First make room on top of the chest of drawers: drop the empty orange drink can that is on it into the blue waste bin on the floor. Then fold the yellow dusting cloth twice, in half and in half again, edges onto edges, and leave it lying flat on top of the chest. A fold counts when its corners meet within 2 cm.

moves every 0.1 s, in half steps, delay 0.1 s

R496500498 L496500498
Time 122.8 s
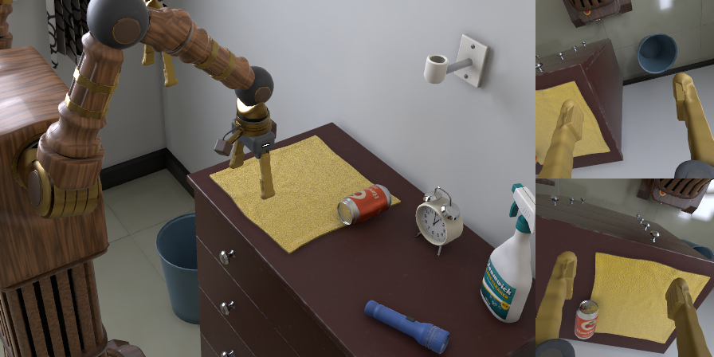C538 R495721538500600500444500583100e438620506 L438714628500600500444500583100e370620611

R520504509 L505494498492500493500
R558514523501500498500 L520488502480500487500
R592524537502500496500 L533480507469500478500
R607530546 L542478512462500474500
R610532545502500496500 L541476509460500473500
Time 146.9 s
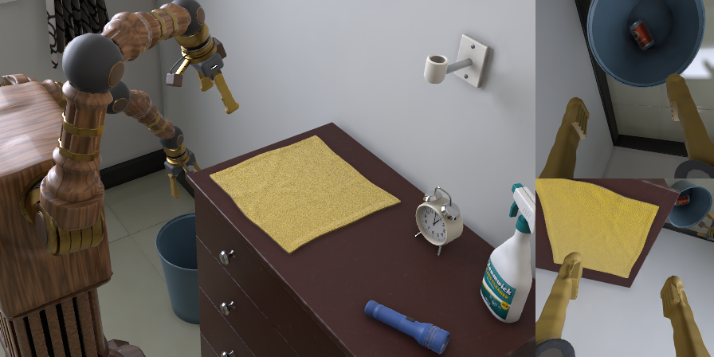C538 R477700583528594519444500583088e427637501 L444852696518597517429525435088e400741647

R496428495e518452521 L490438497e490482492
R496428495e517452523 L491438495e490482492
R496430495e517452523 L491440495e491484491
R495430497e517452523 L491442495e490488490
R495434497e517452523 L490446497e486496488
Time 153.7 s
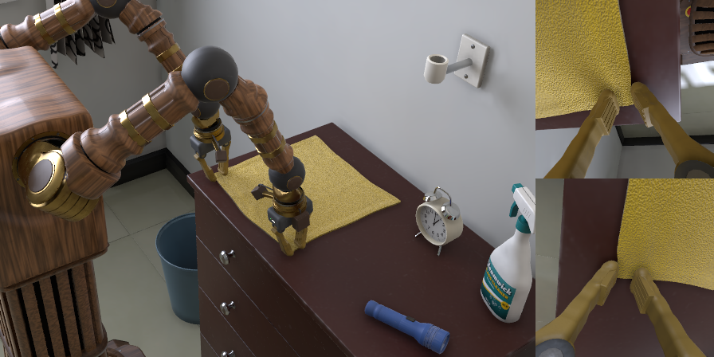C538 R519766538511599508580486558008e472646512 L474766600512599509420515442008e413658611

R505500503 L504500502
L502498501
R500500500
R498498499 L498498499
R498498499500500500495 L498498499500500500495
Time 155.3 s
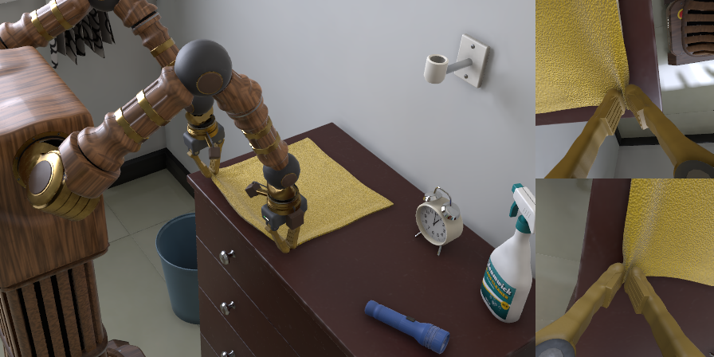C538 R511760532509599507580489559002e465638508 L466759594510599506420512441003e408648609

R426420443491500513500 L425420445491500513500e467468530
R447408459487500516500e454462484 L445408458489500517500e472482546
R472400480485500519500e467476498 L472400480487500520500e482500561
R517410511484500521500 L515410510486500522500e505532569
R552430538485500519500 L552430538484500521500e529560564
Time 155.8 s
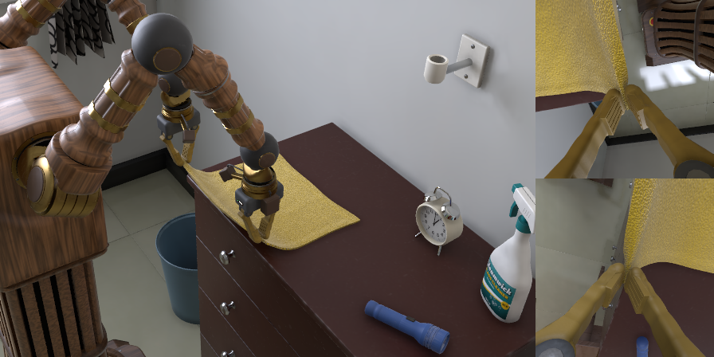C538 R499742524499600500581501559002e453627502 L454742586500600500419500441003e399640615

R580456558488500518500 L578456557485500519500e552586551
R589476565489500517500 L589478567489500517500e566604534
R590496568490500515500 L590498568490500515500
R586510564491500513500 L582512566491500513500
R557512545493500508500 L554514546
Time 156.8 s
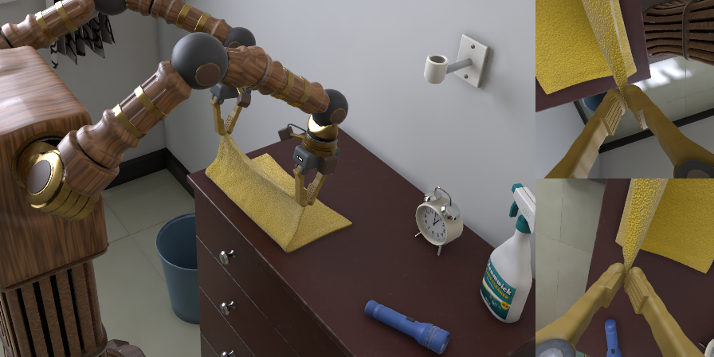C538 R522736540484598488579520558002e468643517 L477736602484598488421480442003e411660621

hold
R495496497500500500500 L494498499
hold
R497496496
hold
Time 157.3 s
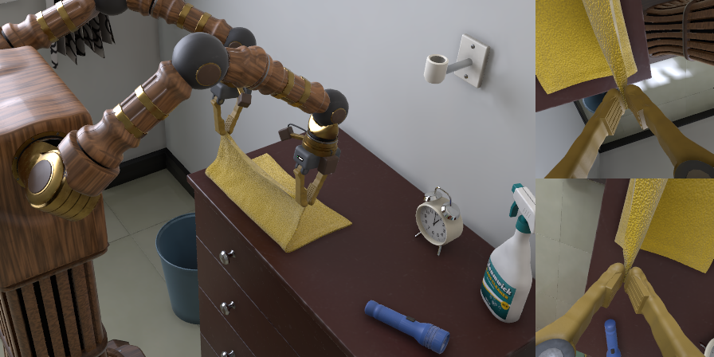C538 R522736541484598488579520558002e468643517 L477736602484598488421480442003e411660621

hold
hold
hold
hold
hold
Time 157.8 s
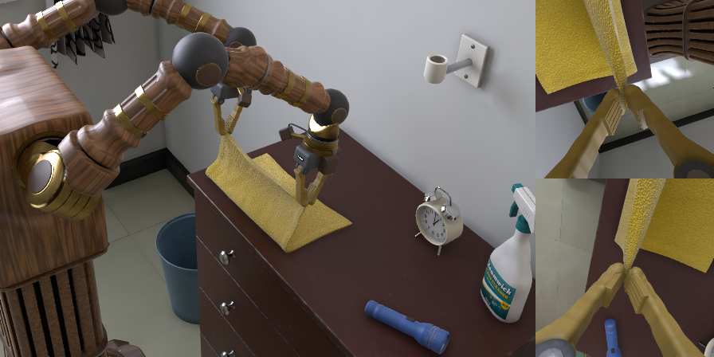C538 R523736540483598488579520558002e468643517 L477736602484598488421480442003e411660621

hold
hold
hold
hold
hold
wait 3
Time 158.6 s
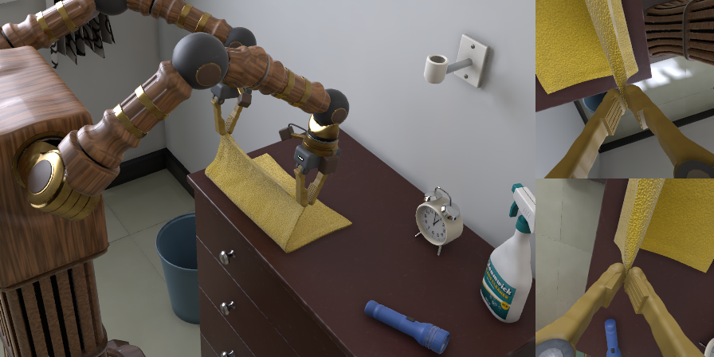C538 R522736540483598488579520558002e468643517 L477736602484598488421480442003e411660621

R522508519500498500500 L519508520
R548516541 L544518540502498496500
R569530557 L561534554502498492500
R571540558500498500500 L563544555502498485500
R559554551 L553554550504498477500
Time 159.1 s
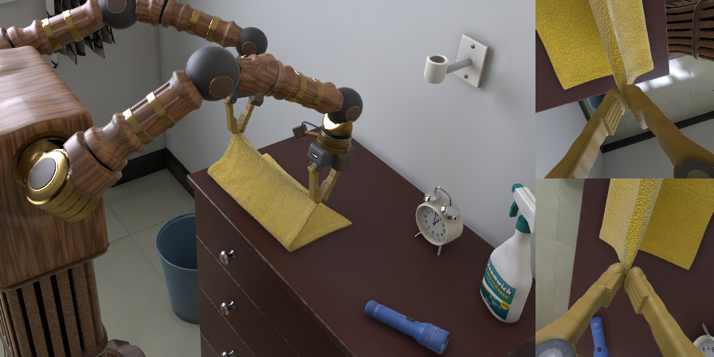C538 R531739547483598487578521558002e473651521 L486740609486598488421482441003e415667619

R542570539 L545566543505498471500
R533586532504498493500 L535578535506500473500
R523592524507498488500 L527584529505500478500
R515584515506500485500 L515578518505500482500
R505570507505500487527 L502564508503500486527
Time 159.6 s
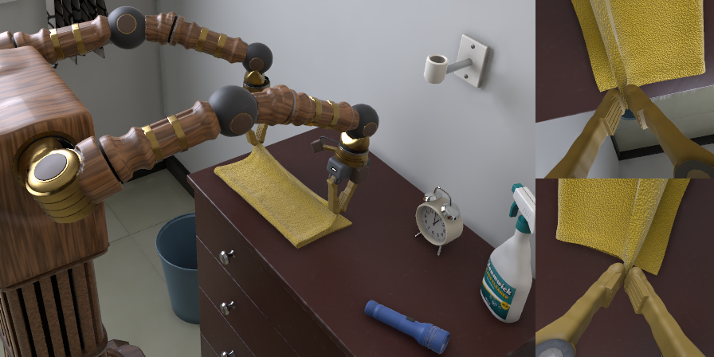C538 R542757556487599489578517560002e481676529 L497756618503599490420497441003e419682620

R497544501 L495540502
L490520501
hold
R484502491
L486496497501500498500
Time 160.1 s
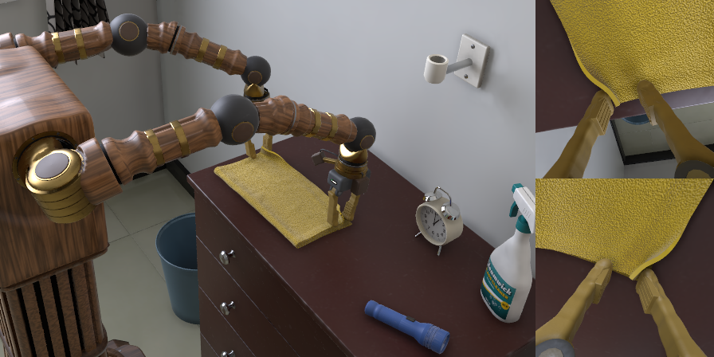C538 R544762558491599491579512560029e482679530 L499762619507599491420500441030e419684621

R482498490 L486492497
R483472493 L489468499
R485444494499498502500 L489442503501502498540
R484436491501488503500 L483428506501508498540
R478446486501478503500 L468434508503516499540e497498514
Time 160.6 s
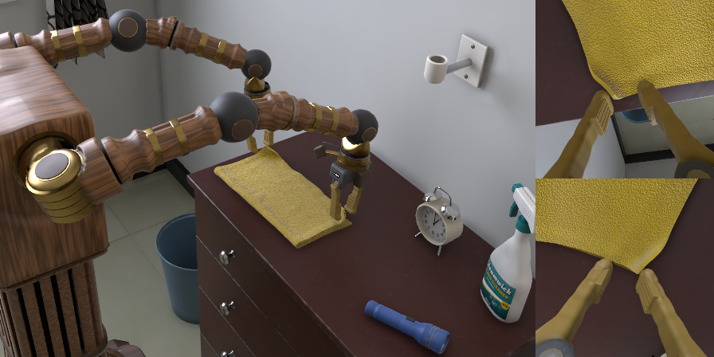C538 R546754558492599491578511561029e481676529 L499755620508599491419501441042e418680621

R473466478504466502500 L455448507502526501540e487490523
R474478477504460500500 L442462507504534502539e482484533
R472486473504456500500 L433468506504540502500
R472488473502454501500 L431470505504542500500
R471490475502454501500 L433470509504540500500
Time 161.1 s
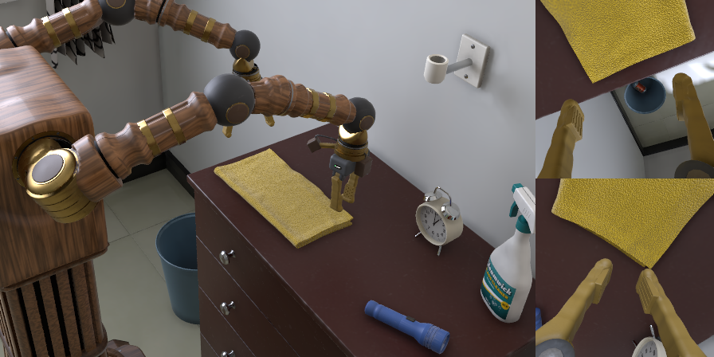C538 R543749555494600493560509579029e479667527 L490746622506599492409502459100e412670628

R474488477503454499500 L433470509503540499500
R477486476504456500500 L433470509503540499500
R477486476504456500500 L434470507503540499500
R477486476504456500500 L433472509504540502500
R477488476504456500500 L433472509504540502500
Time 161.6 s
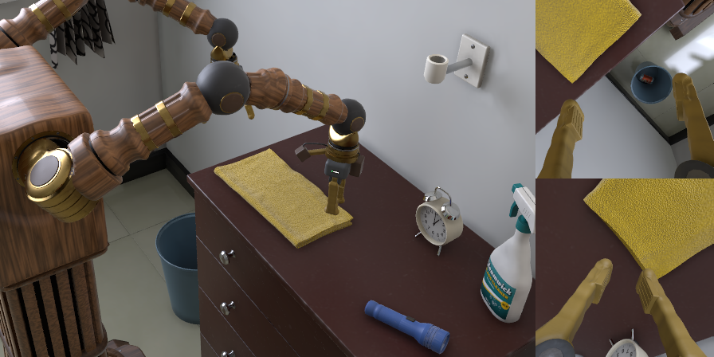C538 R539747550497600494528507596029e477656520 L476740624505600493400504491100e400657638

R479488477503456499500 L433472509504540502500
R479486477503456499500 L433470509504540500500e472500530
R479486477503454499500 L433470509504540500500e472502530
R477486476504454500500 L433470509504540500500e470500529
R477486476504454500500 L433472509504540502500e471500527
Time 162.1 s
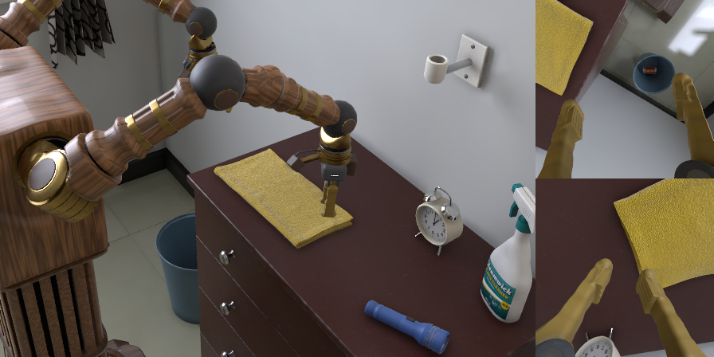C538 R535744546499600496495504600029e475650513 L463734627503600495402504521100e389650644

R479488477504456500500 L434472507504540502500e471502527
R479488477503456499500 L434472507504540502500
R479488477503456499500 L435470510504540500500
R477488476503456499500 L435470510504540500500
R477488476504456502500e516518475 L433472509504540500500
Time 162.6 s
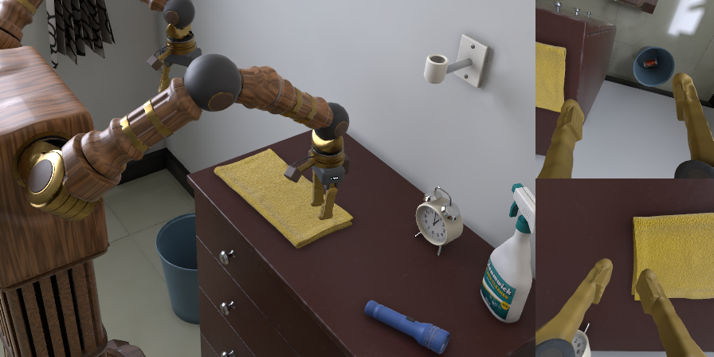C538 R531742542500600498466502594029e474646506 L451729629501600497411503546100e380647649

R477486476504456502500 L434472507504540502500
R479488477504458502500 L439474507504538502500
R485490482503470499500 L456480505504526502500
L476488503502514501500
R495496497500494500500
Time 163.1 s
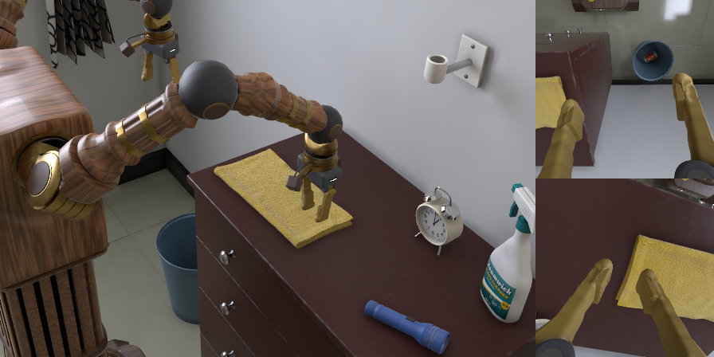C538 R528740538499600501441499580029e473644497 L439724631501600499426501567100e368644653

hold
R496498498
hold
hold
R504524525500502500508
R511548554
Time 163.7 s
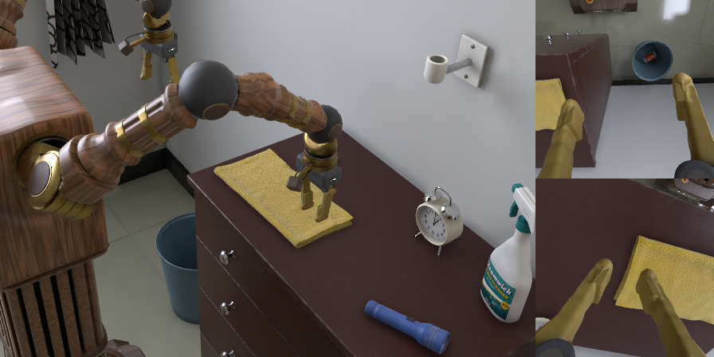C538 R528741539499600500440499580034e473645497 L439724631500600499427501568100e367644653

R515570577
R515578581
R510586565
R505590544501502498500
R502578522
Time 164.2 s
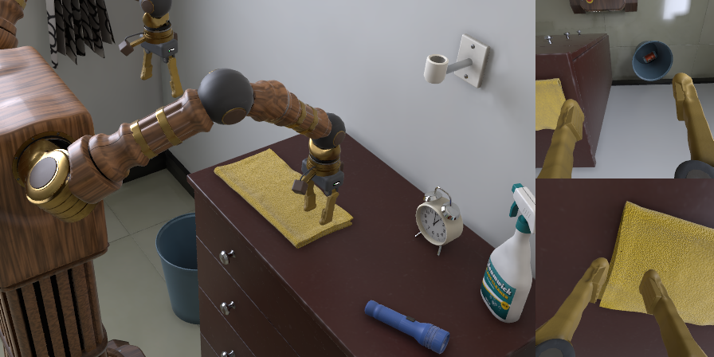C538 R531758553498600500440499580037e480658512 L439724631500600499427501568100e367644653

R498556508501500498491
R494528503
R491510504501500498485 L495498497
R490502506
R489502508499500497490
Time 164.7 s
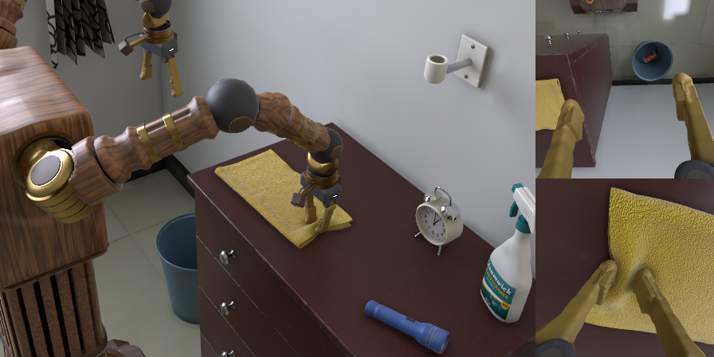C538 R531765556499600500441499580019e481662515 L439724631500600499427501568100e367644653

R489500508
R489500508500500500496
R491500504500500500500
hold
hold
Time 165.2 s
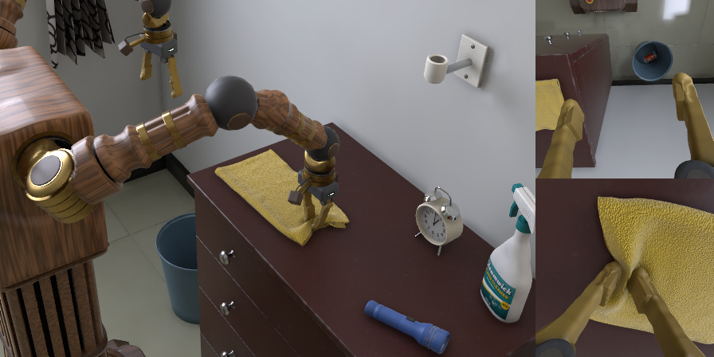C538 R530765557499600500441500580010e481662517 L439724631500600499427501568100e367644653

R495500497500500500495
R495500497500500500495
hold
R496500498
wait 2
R495498497
R494484499498500499500
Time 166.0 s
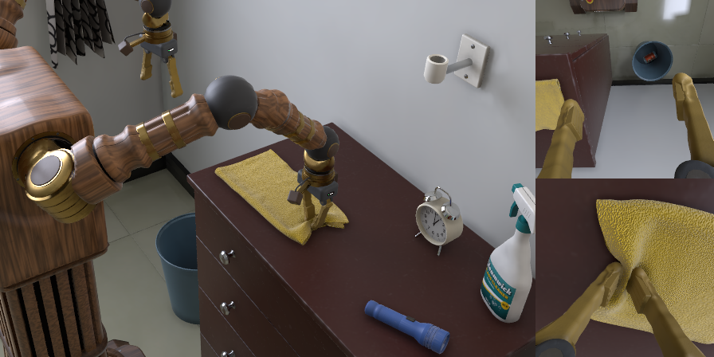C538 R530765558499600500440499580007e481662517 L439724631500600499427501568100e367644653

R494470499496500498500
R496470500
hold
R496492498
hold
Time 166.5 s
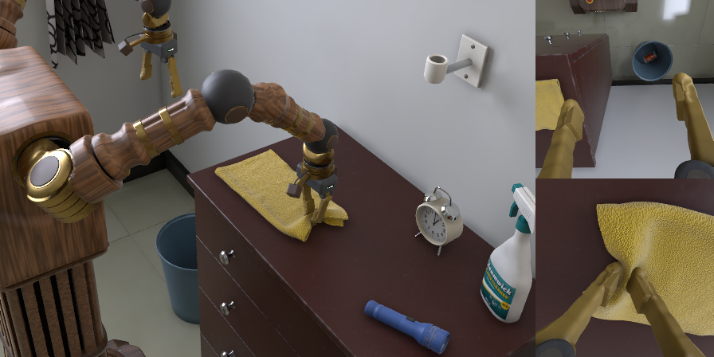C538 R530761558500600499440501580007e479659517 L439724631500600499427501568100e367644653

hold
hold
R489462508497502496500
R479430521492502493500
R468406537490502492500e471476544
R457408549489502491500e469482552
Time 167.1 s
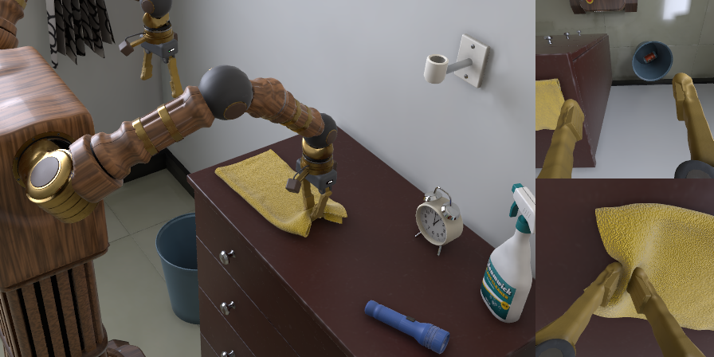C538 R528755560502600497441504581007e475653519 L439724631500600499427501568100e367644653

R451420560490502492500e469492560
R446434568490502492500
R439448578489502494500
R436462583489502494500
R432480586489502494500
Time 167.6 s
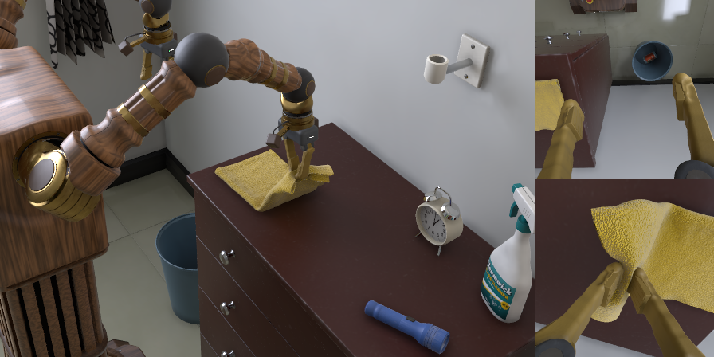C538 R518740574507599489443513581007e464646531 L439724631500600499427501568100e367644653

R435492581490502492500
R450498557
hold
R490498506
hold
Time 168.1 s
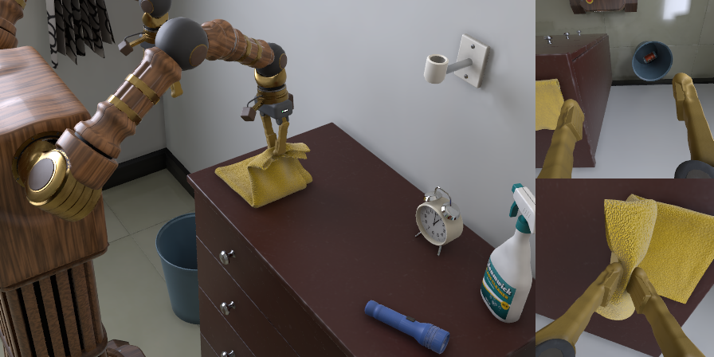C538 R508738588511598484444519581006e458647541 L439724631500600499427501568100e367644653

hold
hold
hold
hold
hold
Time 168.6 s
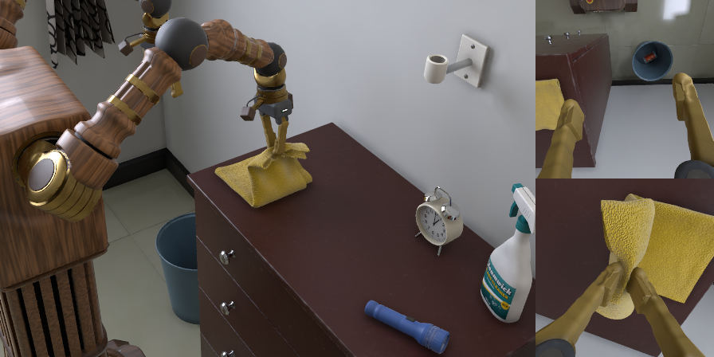C538 R508738588510598484444519581006e458647540 L439724631500600499427501568100e367644653

hold
hold
hold
hold
hold
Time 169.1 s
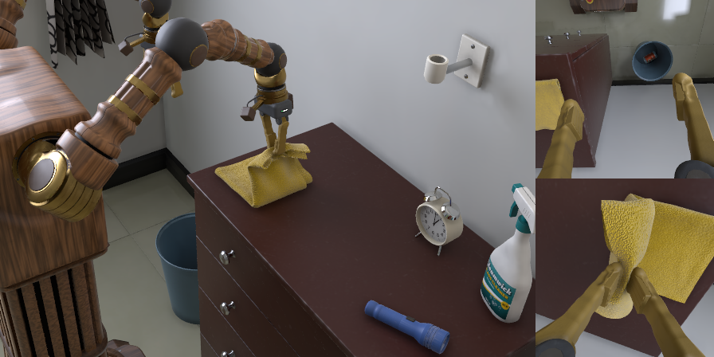C538 R508738588510598484444519581006e458647540 L439724631500600499427501568100e367644653

hold
hold
R476512523498502499500
R455528548
R441548566496502498500
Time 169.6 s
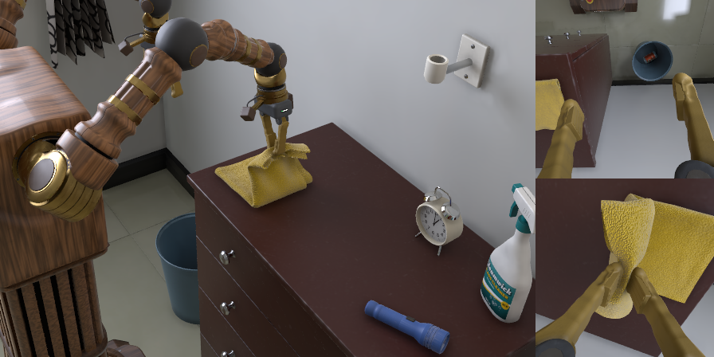C538 R507739589510598484444519581006e457649543 L439724631500600499427501568100e367644653

R441560566
R449572554501502498500
R460580544
R470578529e527596538
R479568518500502500523e533592523
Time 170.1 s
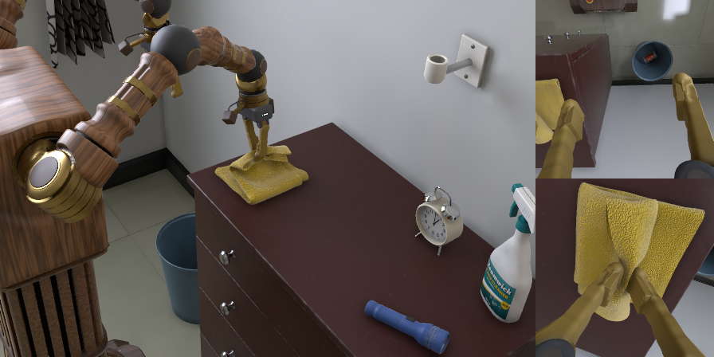C538 R497753602511598483446521581006e454660554 L439724631500600499427501568100e367644653

R488544505
hold
R496504498
R496492500
R491468504
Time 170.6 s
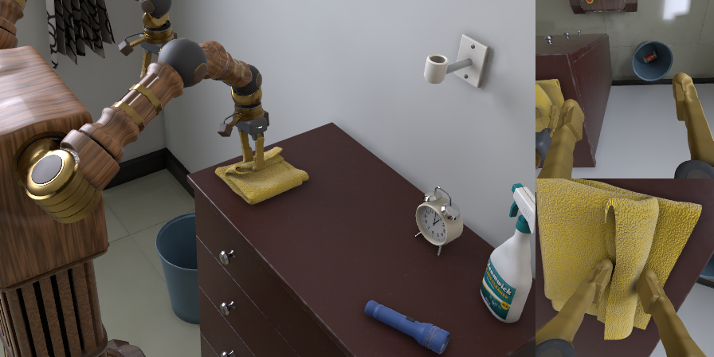C538 R495761604511598482447521582030e456665555 L439724631500600499427501568100e367644653

R485442506502498501500
R479434488509496505500
R477444462517494511500
R475460434525492516500
R475472425530492521500
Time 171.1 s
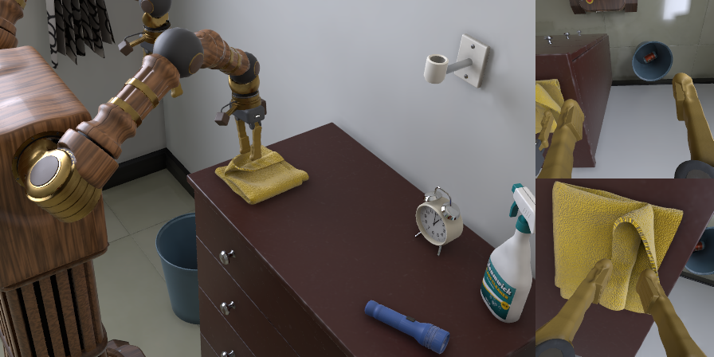C538 R493751602508599488444514582029e456653547 L438724631500600499427501568100e367644653

R477484442523494517500
hold
R492496489
hold
hold
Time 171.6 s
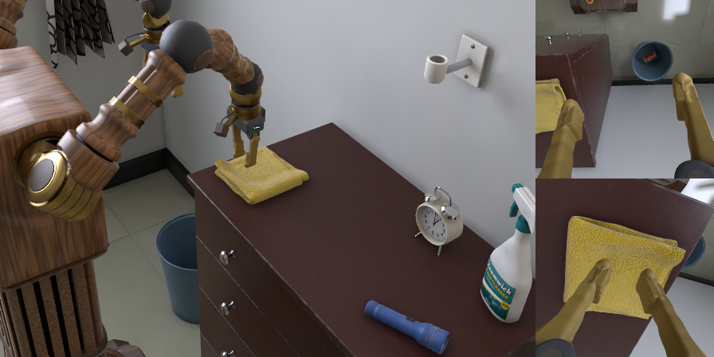C538 R490749593499600500441499581029e460646536 L439724631500600499427501568100e367644653

hold
hold
R506500535497500494510
R513500571492500489500
R519500602489500487500
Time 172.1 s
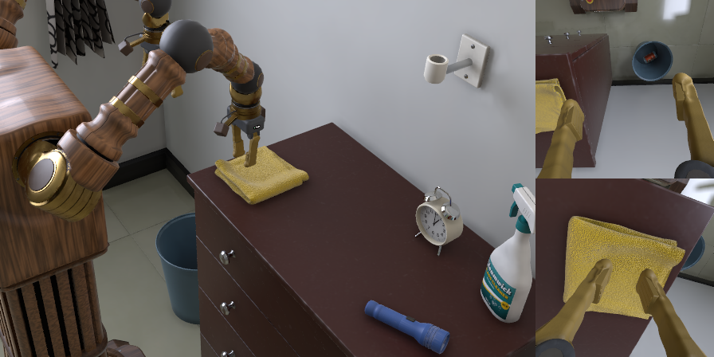C538 R491748596501600499441501581034e459649541 L439724631500600499427501568100e367644653

R518500608489500487500
R515500593491500488500
R511500575492500489500
R509498562494500490500
R505498544495500493500
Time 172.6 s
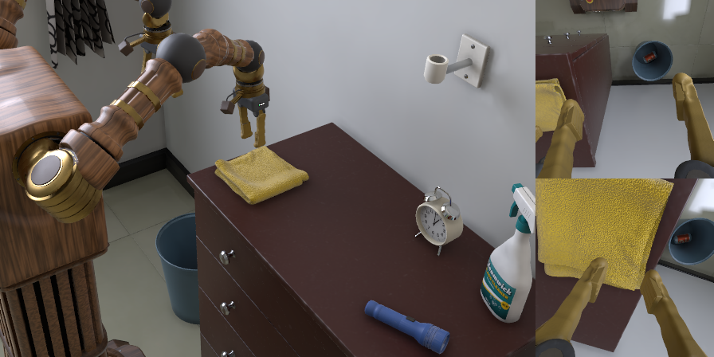C538 R495749616509599491441512580039e455667557 L439724631500600499427501568100e367644653

R499498522
hold
hold
hold
hold
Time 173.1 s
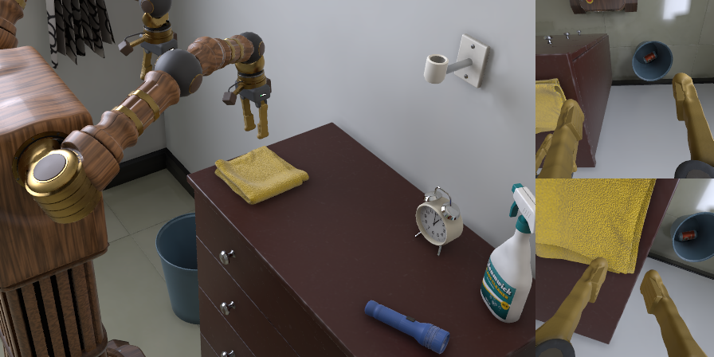C538 R497749622511599489442515580039e453674561 L439724631500600499427501568100e367644653

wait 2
R503522495502500488493e510564510
R513546501503500479500e509580512
R515568502504500477500e510592515
R511570497503502481500e506594517
R501560494
